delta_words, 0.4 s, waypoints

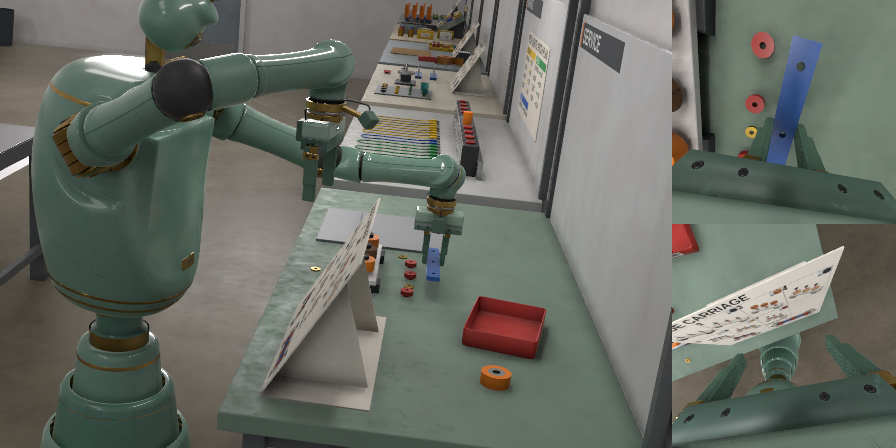R 8 419 1571, 0 100 0, -26 0 -97, 110. L 297 710 2082, -1 100 -1, 100 1 -10, 30. Base. Camera 769, 3 30 96, 100 -9 0

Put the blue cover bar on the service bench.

R left 1 tipaway 0 L right 10 down 44 near 1 tipaway 1 tipright 1 close 14 B500500499
